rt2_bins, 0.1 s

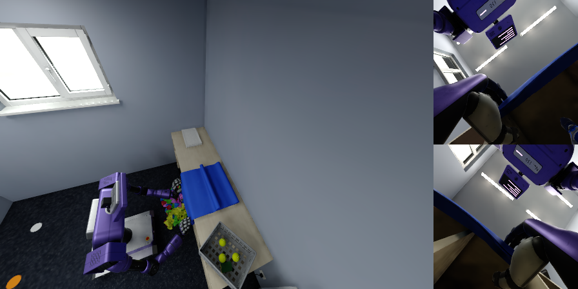R 841 -203 611, 76 -1 65, -65 0 76, 89, tips 26 25 217, 37 140 219, 7 140 219, -22 141 213, -48 144 191. L 845 288 622, 77 0 63, 63 0 -77, 89, tips 26 -24 218, 37 -140 220, 7 -139 219, -22 -141 213, -48 -144 191. Camera 765 -797 2450, 31 64 -70, 93 -37 8

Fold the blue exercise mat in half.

0 127 128 130 128 128 128 142 128 128 128 128 126 128 128 125 128 128 127 128 128 127 128 126 128 130 128 128 128 141 128 127 128 128 130 128 128 131 128 128 129 128 128 128 128
